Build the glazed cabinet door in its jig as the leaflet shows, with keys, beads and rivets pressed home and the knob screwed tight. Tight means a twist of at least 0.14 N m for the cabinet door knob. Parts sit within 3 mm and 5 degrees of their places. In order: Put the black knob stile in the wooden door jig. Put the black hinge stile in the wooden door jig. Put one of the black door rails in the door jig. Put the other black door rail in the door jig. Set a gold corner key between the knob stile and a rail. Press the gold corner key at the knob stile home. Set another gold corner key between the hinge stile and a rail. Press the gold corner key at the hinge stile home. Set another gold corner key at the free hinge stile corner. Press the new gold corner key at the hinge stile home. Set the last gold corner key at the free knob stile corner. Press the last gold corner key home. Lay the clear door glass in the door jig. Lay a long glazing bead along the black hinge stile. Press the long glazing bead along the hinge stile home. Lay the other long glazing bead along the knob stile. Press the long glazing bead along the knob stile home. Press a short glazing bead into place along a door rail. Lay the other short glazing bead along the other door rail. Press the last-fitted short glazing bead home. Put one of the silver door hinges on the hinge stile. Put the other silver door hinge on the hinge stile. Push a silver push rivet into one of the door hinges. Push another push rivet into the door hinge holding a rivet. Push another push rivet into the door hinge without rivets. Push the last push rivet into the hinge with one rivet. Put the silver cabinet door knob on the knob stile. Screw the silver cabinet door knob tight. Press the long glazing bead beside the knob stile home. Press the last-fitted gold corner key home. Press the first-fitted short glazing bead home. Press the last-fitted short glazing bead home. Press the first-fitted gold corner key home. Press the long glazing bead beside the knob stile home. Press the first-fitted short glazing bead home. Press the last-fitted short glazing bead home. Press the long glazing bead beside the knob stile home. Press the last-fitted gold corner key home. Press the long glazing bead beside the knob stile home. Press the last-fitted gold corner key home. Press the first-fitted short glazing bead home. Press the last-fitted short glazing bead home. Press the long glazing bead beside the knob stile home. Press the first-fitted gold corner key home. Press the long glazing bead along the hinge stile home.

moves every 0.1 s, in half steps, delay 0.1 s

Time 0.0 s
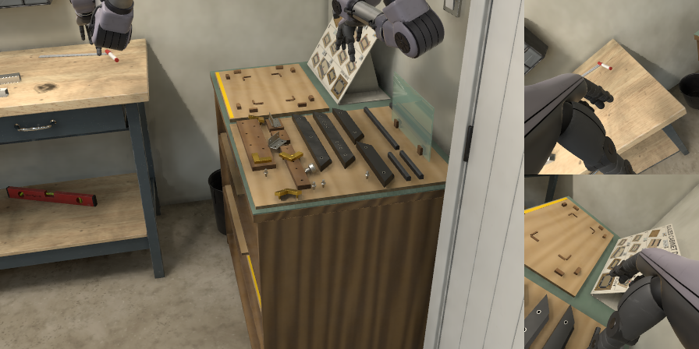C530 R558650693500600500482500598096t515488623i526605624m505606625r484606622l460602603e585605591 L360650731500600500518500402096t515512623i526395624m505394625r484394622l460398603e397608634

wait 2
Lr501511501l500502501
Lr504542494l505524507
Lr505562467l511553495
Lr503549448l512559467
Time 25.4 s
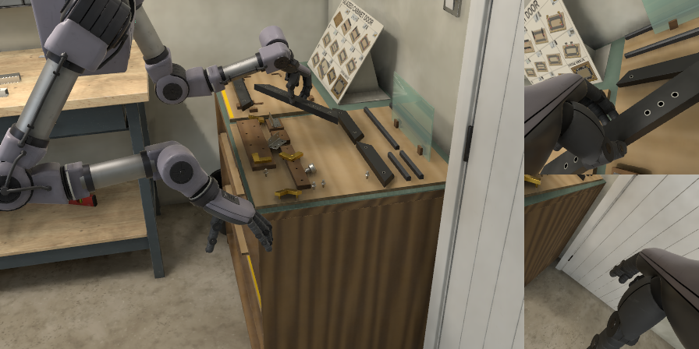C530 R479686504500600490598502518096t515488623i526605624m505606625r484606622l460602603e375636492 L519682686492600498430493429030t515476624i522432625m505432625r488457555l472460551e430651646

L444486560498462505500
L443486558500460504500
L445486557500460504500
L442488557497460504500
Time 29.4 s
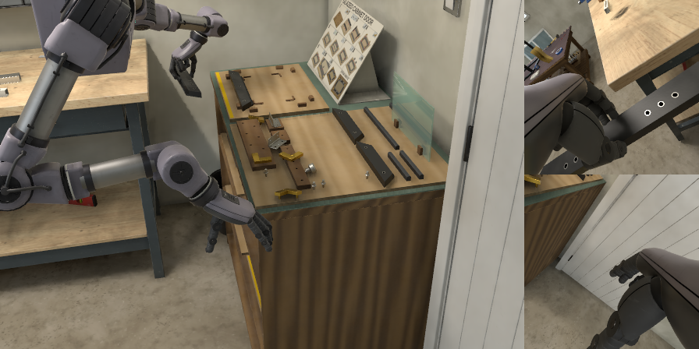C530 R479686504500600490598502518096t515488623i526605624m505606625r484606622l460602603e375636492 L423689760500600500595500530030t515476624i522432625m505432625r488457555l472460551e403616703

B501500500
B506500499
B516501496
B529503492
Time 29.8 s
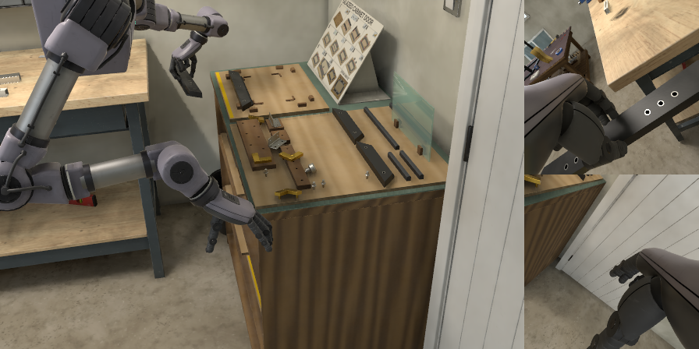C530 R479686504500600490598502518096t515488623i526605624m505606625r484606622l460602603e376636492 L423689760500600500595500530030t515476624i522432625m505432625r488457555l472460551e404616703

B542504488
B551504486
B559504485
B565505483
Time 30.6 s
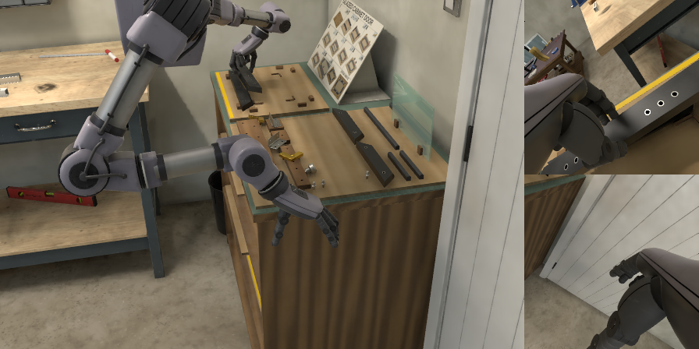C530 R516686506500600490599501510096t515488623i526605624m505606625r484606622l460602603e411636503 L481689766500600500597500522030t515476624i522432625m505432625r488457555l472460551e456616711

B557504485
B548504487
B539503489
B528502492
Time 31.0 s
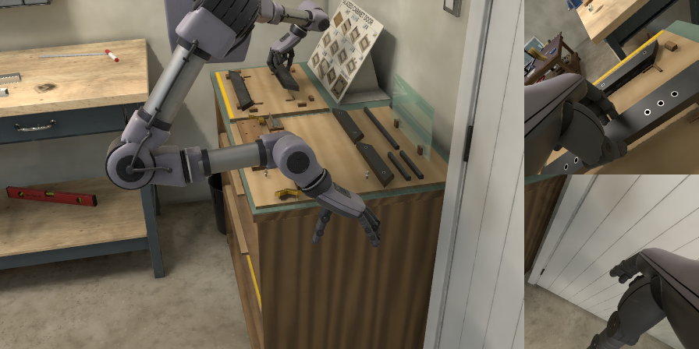C530 R536686506499600490600501506096t515488623i526605624m505606625r484606622l460602603e431636507 L513689767500600500598500518030t515476624i522432625m505432625r488457555l472460551e485616713

B515501496
L494500499
hold
hold
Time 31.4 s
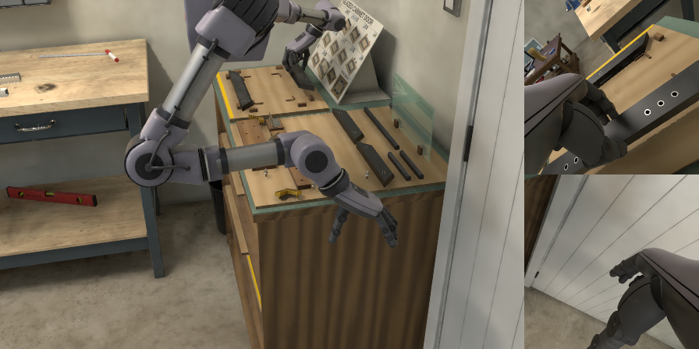C530 R543686506499600490600502504096t515488623i526605624m505606625r484606622l460602603e438636509 L524689767500600500599500517030t515476624i522432625m505432625r488457555l472460551e495616714

hold
hold
hold
hold
L500512500
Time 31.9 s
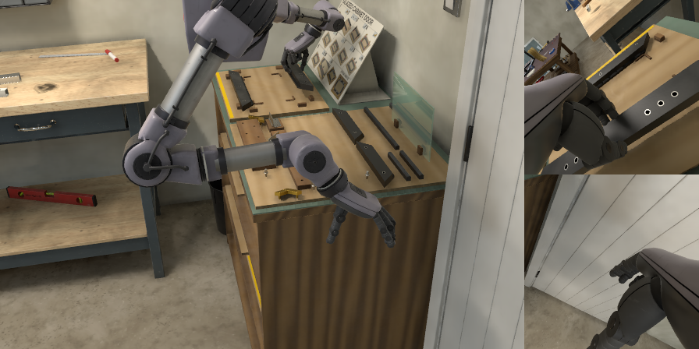C530 R542686506499600490600502504096t515488623i526605624m505606625r484606622l460602603e438636509 L523689767500600500599500517030t515476624i522432625m505432625r488457555l472460551e495616714

L498524501500498500500
L498526501
L500518503
L501508502
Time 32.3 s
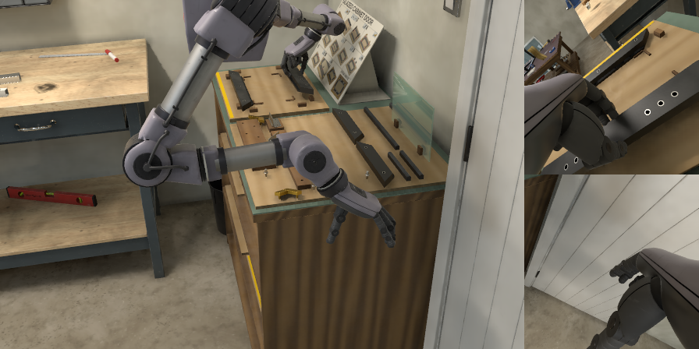C530 R542686506499600490600502504096t515488623i526605624m505606625r484606622l460602603e438636509 L523693767500600500598500518030t515476624i522432625m505432625r488457555l472460551e498619711

L500504500
hold
hold
hold
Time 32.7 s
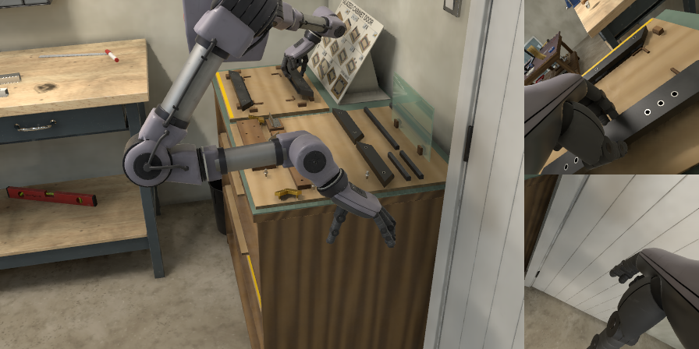C530 R542686506499600490600502504096t515488623i526605624m505606625r484606622l460602603e438636509 L523694767500600500598500517030t515476624i522432625m505432625r488457555l472460551e499620710

hold
hold
L500496503
hold
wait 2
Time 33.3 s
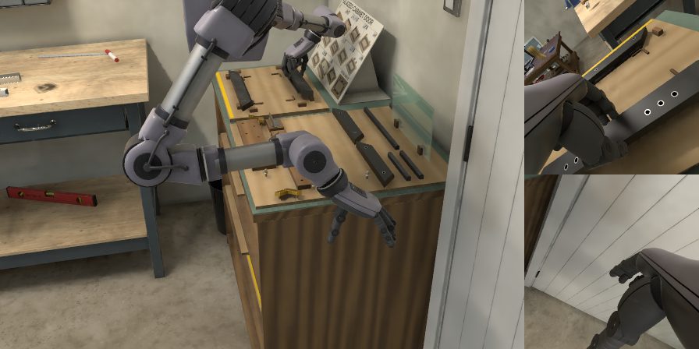C530 R542686506499600490600502504096t515488623i526605624m505606625r484606622l460602603e438636509 L522694767500600500598500517030t515476624i522432625m505432625r488457555l472460551e499620711

L493506498500502500500
L489514496503502500500
L490518497
L497518500
L503514500
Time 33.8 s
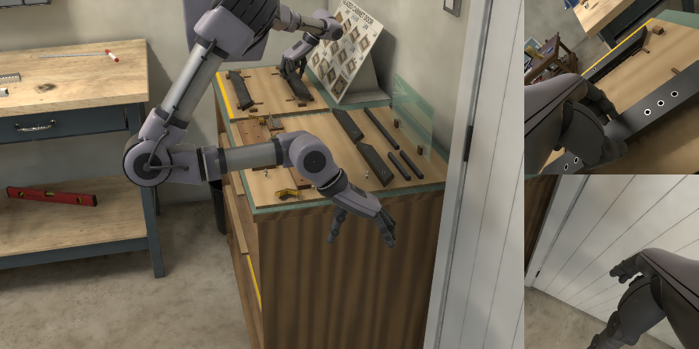C530 R542686506499600490600502504096t515488623i526605624m505606625r484606622l460602603e438636509 L521696767500600501599500517030t515476624i522432625m505432625r488457555l472460551e497621710

L503512500
L503506500500502500500
L504502502
L507500502
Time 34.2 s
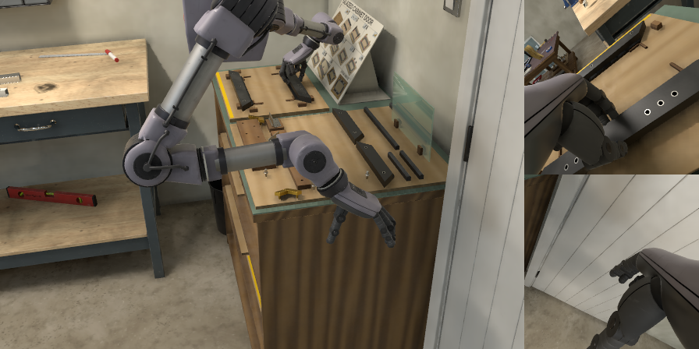C530 R542686506499600490600502504096t515488623i526605624m505606625r484606622l460602603e438636509 L521699767500600501599500516030t515477624i522432625m505432625r488457555l472460551e501622708

L507500502
L504504502
L503508500
L500506500
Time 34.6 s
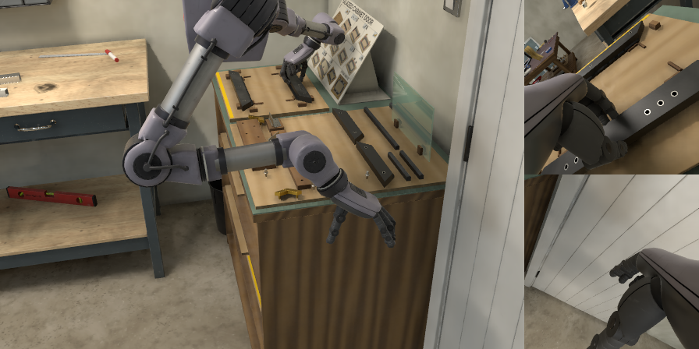C530 R542686506499600490600502504096t515488623i526605624m505606625r484606622l460602603e438636509 L522699767500600501599500516030t515476624i522432625m505432625r488457555l472460551e503623707

hold
L499502498
hold
hold
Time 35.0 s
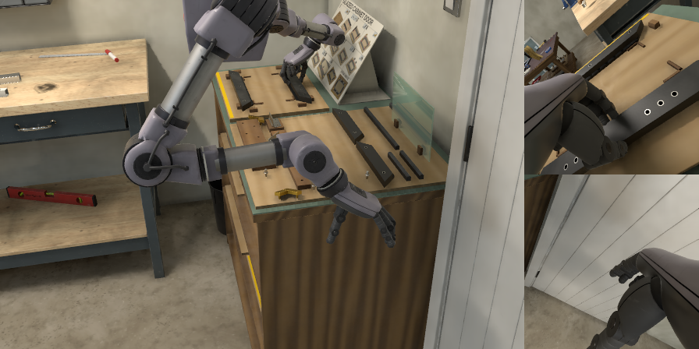C530 R542686506499600490600502504096t515488623i526605624m505606625r484606622l460602603e438636509 L522700767500600501599500516030t515476624i522432625m505432625r488457555l472460551e503623707

Lt504460483i498522492m500520492
L500504500t503469489i499517495m500515494
L500502500t501489498i500506499m500505499
Lt501500500i500499500m500500501
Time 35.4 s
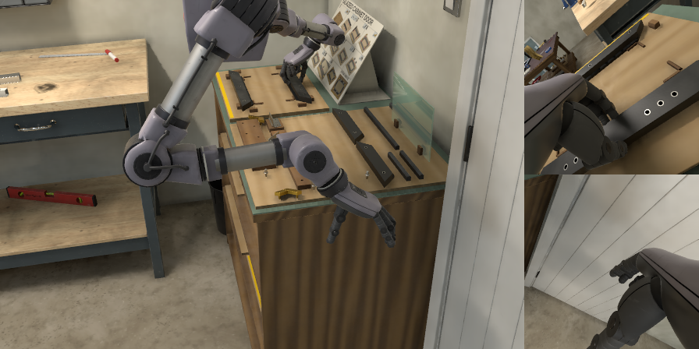C530 R542686506499600490600502504096t515488623i526605624m505606625r484606622l460602603e438636509 L522700767500600501599500516030t515477624i522432625m505432625r488457555l472460551e503623707

L499498498t500501500m500499500
L500492500i500499500
L500478500t500500499m500500499
L500462500t500502500i500497500m500497500
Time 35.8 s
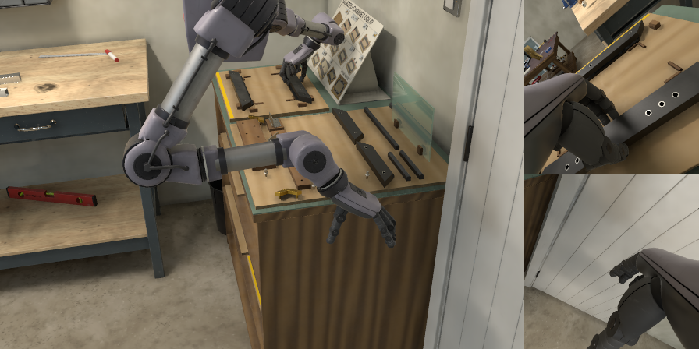C530 R542686506499600490600502504096t515488623i526605624m505606625r484606622l460602603e438636509 L522699767500600501599500516035t515479624i523430625m505430626r488457555l472460551e502623708

L504456495493510498500t500506500i501493500m500493500r500502504l500501503
L509462486485522496500t500508500i501490500m500490500r500501505l500501504
L514476479480530493500t500507500i501491500m500491500r500501505l500501504
L516492478477532492500i500495500m500495500r500501505l500501505
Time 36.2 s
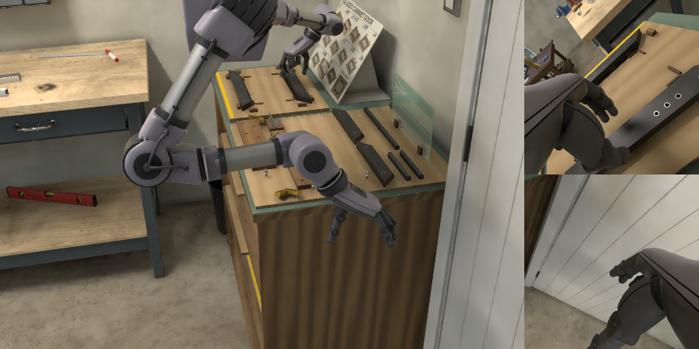C530 R542686506499600490600502504096t515488623i526605624m505606625r484606622l460602603e438636509 L523692766501600497600499509046t515484624i523423625m505423626r488458559l472461553e493617713

L516498478477534492500i500499500r500501505
L516500478477532492500r500501504l500501503
L514500479480532493500
L516500478480534493500r500501501
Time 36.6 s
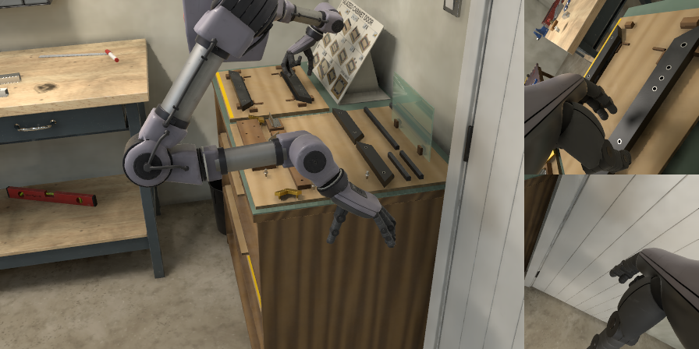C530 R542686506499600490600502504096t515488623i526605624m505606625r484606622l460602603e438636509 L526691760504598479598493483055t515488624i524419625m505418626r489459565l473462559e490614715

L516500478478534494500
L515500476478534494500
L513500478480532493500
L512500476480534493500
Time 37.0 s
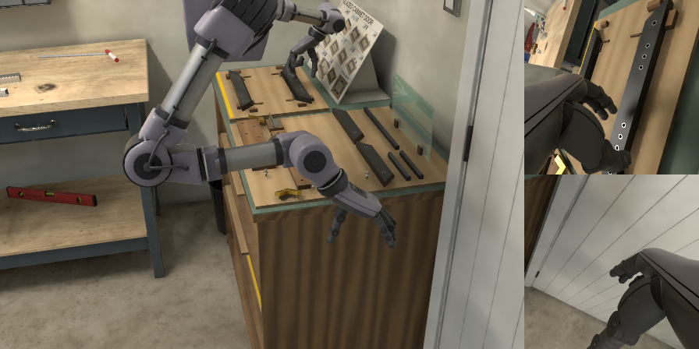C530 R542686506499600490600502504096t515488623i526605624m505606625r484606622l460602603e438636509 L530690754501593464591484462055t515488624i524419625m505418626r489460566l473462559e489613715

L513500478480534493500
L512498476478534494500
L510498477478534494500
L509498476480534493500
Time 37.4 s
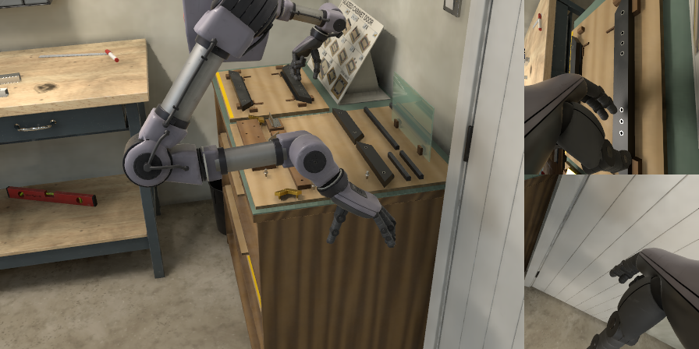C530 R542686506499600490600502504096t515488623i526605624m505606625r484606622l460602603e438636509 L532690749495587451579473445055t515488624i524419625m505418626r489460566l473462559e488613716

L509498476480534493500
L508496474480534493500
L508498474480534493500
L506496475480534493500
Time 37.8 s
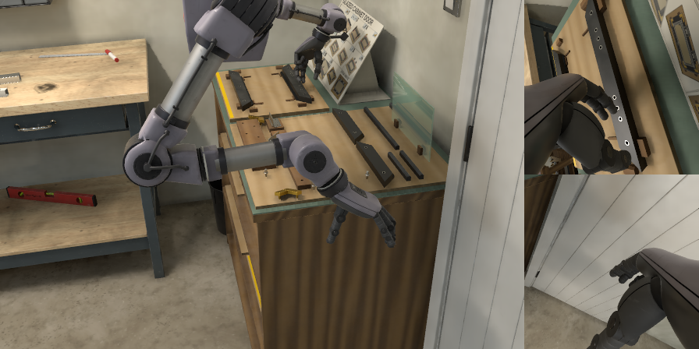C530 R542686506499600490600502504096t515488623i526605624m505606625r484606622l460602603e438636509 L533689744486580441562461432055t515488624i524419625m505418626r489460566l473462559e487611717

L506498475480536493500
L505496476481534494500
L504498475481534494500
L504496475481534494500
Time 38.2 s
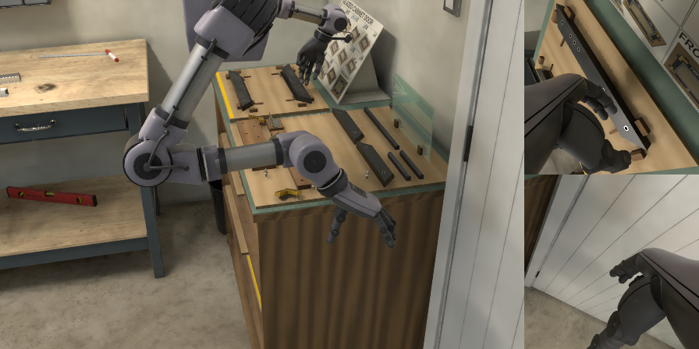C530 R542686506499600490600502504096t515488623i526605624m505606625r484606622l460602603e438636509 L534688738474572435542448425055t515488624i524419625m505418626r489460566l473462559e486611717

L505496476481534492500
L505496476481534492500
L502496476482534493500
L502498476481536494500
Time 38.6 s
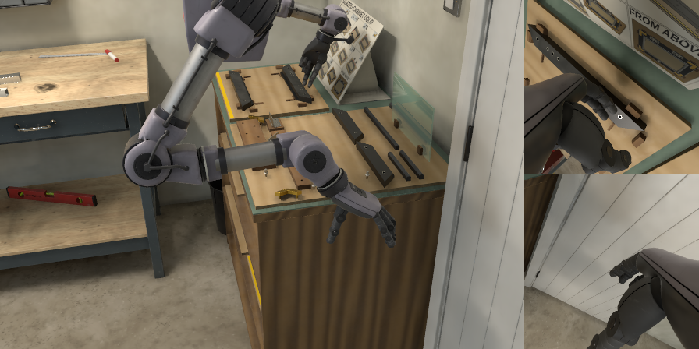C530 R542686506499600490600502504096t515488623i526605624m505606625r484606622l460602603e438636509 L534687733461565434520436425055t515488624i524419625m505418626r489460566l473462559e485610718

L500496477482534493500
L500496477481536492500
L499496478482534493500
L500498477482534493500
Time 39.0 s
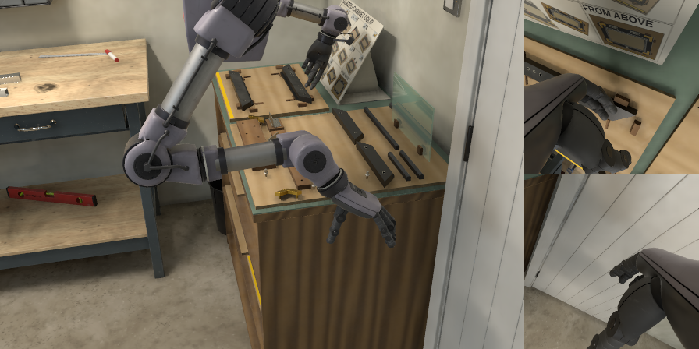C530 R542686506499600490600502504096t515488623i526605624m505606625r484606622l460602603e438636509 L534686729448559438498427432055t515488624i524419625m505418626r489460566l473462559e484609718

L499498476482534493500
L499498478482534493500
L499498478482536493500
L499498478482534493500
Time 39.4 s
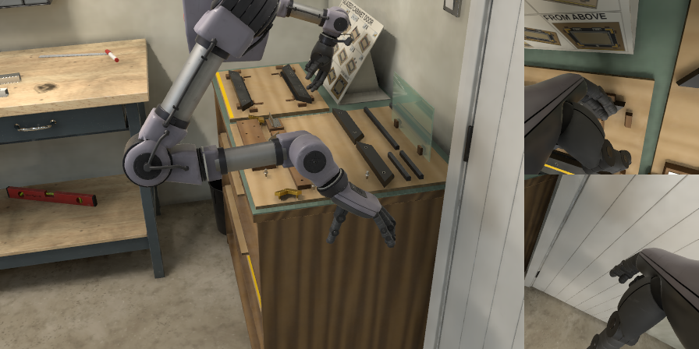C530 R542686506499600490600502504096t515488623i526605624m505606625r484606622l460602603e438636509 L533686724436554446479420444055t515488624i524419625m505418626r489460566l473462559e483609718

L498498487489520496500
hold
L501500502
L501500502500500500500
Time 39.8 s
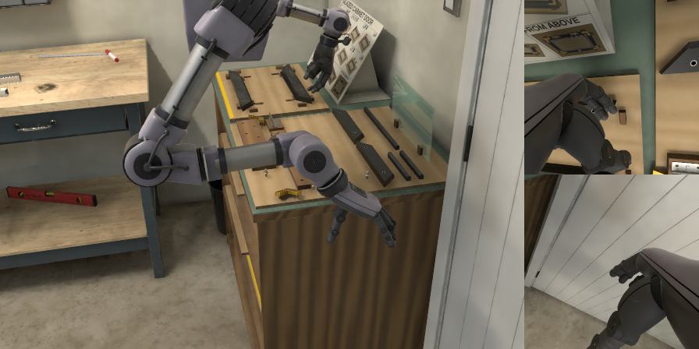C530 R542686506499600490600502504096t515488623i526605624m505606625r484606622l460602603e438636509 L533685722431553451470417453055t515488624i524419625m505418626r489460566l473462559e483608718

L500500500
L499500498497502500500
L498500491493514498500
L498500484488526494500
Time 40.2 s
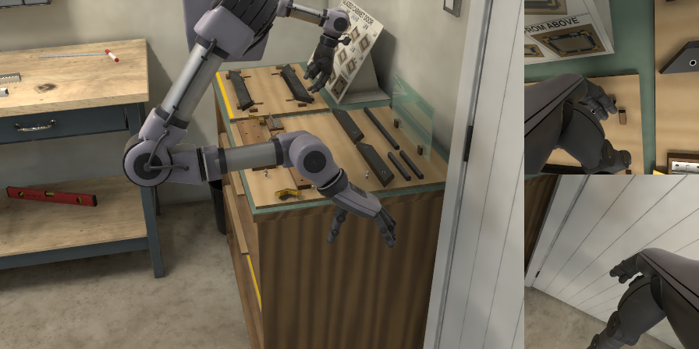C530 R542686506499600490600502504096t515488623i526605624m505606625r484606622l460602603e438636509 L533685722430553451469417454055t515488624i524419625m505418626r489460566l473462559e483609718

L497498480484534492500
L497498480481536492500
L498498481482536493500
L497500480484536492500
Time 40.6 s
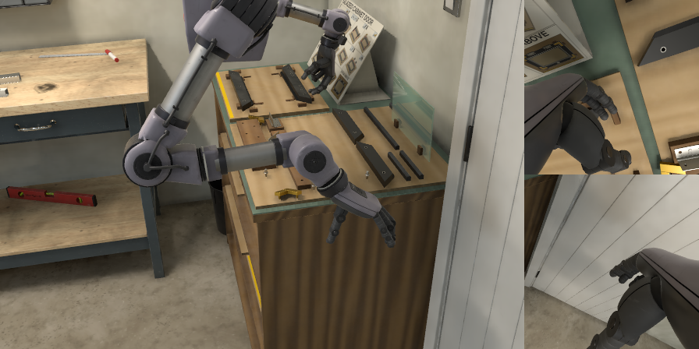C530 R542686506499600490600502504096t515488623i526605624m505606625r484606622l460602603e438636509 L532685719423552463456414473055t515488624i524419625m505418626r489460566l473462559e482608718

L497500480483536490500
L497500482483536490500
L498500481484536492500
L497500480484534492500
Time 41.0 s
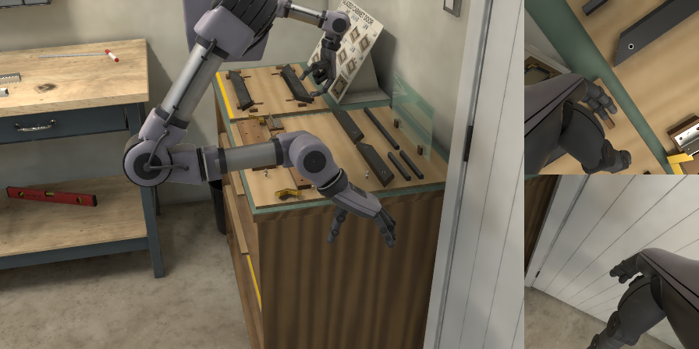C530 R542686506499600490600502504096t515488623i526605624m505606625r484606622l460602603e438636509 L531685716419553476447416493055t515488624i524419625m505418626r489460566l473462559e482608718

L497500480484534492500
L498500484484534492500
L498502481483536490500
L498502481483536490500
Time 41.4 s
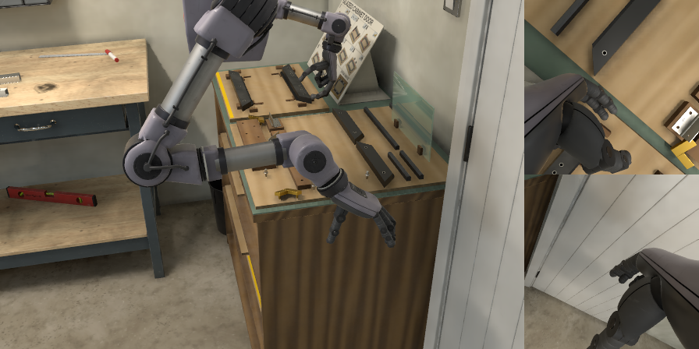C530 R542686506499600490600502504096t515488623i526605624m505606625r484606622l460602603e438636509 L531685712418557492443420519055t515488624i524419625m505418626r489460566l473462559e481609717

L497502482483536490500
L498502481483534490500
L498502481484534489500
L498502481484534489500
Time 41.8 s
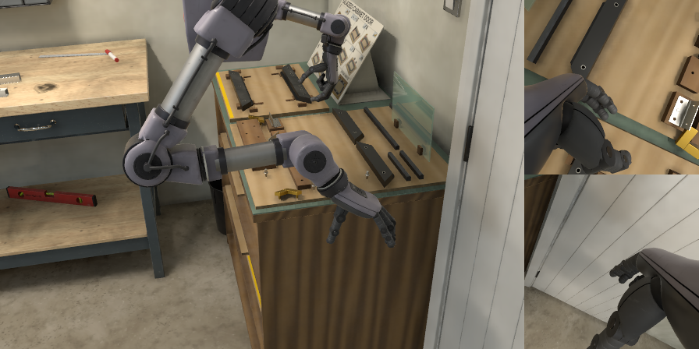C530 R542686506499600490600502504096t515488623i526605624m505606625r484606622l460602603e438636509 L531686708422562505445428543055t515488624i524419625m505418626r489460566l473462559e480610717

L497502482484536489500
L498504481484536489500
L500504480484534489500
L500504480484534489500
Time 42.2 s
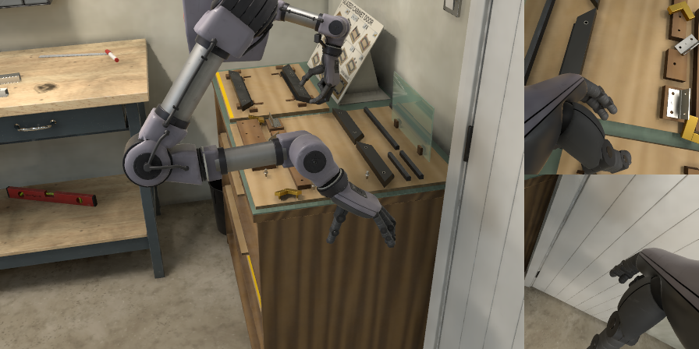C530 R542686506499600490600502504096t515488623i526605624m505606625r484606622l460602603e438636509 L530687705430569517454438563055t515488624i524419625m505418626r489460566l473462559e479610717

L500502480484536489500
L498504481484534489500
L500504480483534488500
L500504480483534488500
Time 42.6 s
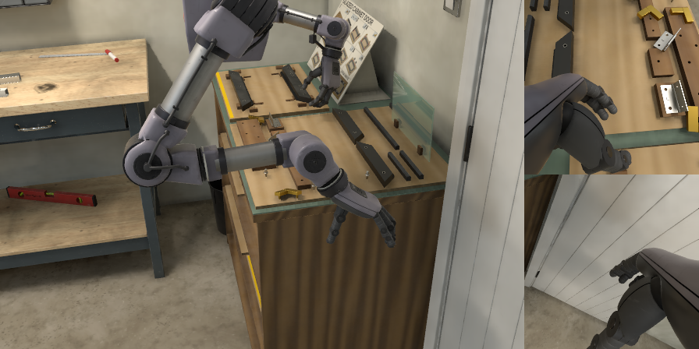C530 R542686506499600490600502504096t515488623i526605624m505606625r484606622l460602603e438636509 L531688701441577525467449579055t515488624i524419625m505418626r489460566l473462559e478612716

L500504480485536486500
L500504477486534488500
L500504477486534488500
L502502476483534488500
